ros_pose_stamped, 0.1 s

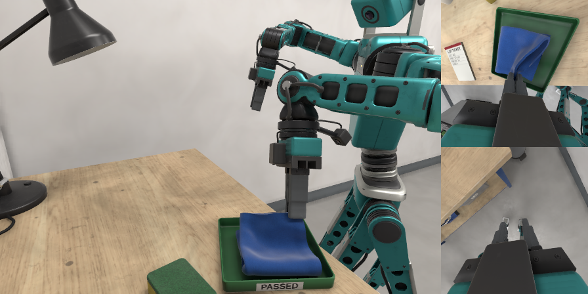R 392 -20 153, 19 9 -98, 31 -95 -2, 34. L 218 473 79, -8 36 -93, 36 -86 -36, 6. Camera 201 940 354, 29 -90 -33, -95 -31 0
right_pose: {position: {x: 0.3923, y: -0.0201, z: 0.1533}, orientation: {x: -0.982, y: -0.157, z: -0.104, w: 0.028}}
right_gripper: {position: 0.0336}
left_pose: {position: {x: 0.2180, y: 0.4729, z: 0.0793}, orientation: {x: -0.965, y: -0.185, z: 0.003, w: 0.186}}
left_gripper: {position: 0.0060}

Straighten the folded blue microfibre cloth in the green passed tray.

right_pose: {position: {x: 0.3922, y: -0.0200, z: 0.1533}, orientation: {x: -0.982, y: -0.157, z: -0.104, w: 0.028}}
left_pose: {position: {x: 0.2133, y: 0.4876, z: 0.0948}, orientation: {x: -0.965, y: -0.186, z: 0.002, w: 0.186}}
left_gripper: {position: 0.0058}
